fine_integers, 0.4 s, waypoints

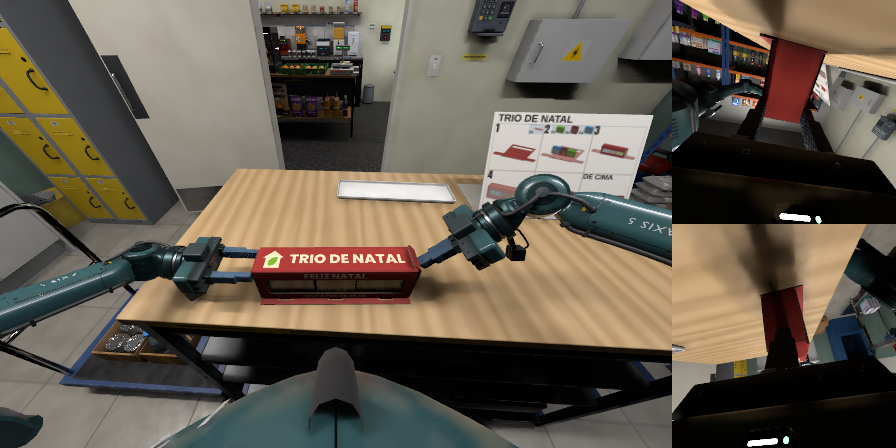R 404 -180 92, -1 67 -74, -100 -1 0, 0. L 403 176 80, 0 -100 -6, 100 0 0, 48. Base. Head 0 41. Camera 113 0 447, 75 0 -66, 0 -100 0
40391,-18035,9247,-18027,17875,6945,0,40314,17572,8039,12481,12519,-11777,4838,0,0,0,-7,7212

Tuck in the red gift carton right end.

40388,-19125,9272,-18256,18105,6664,15,40313,17578,8036,12480,12527,-11778,4838,2,-13,1,-9,7212
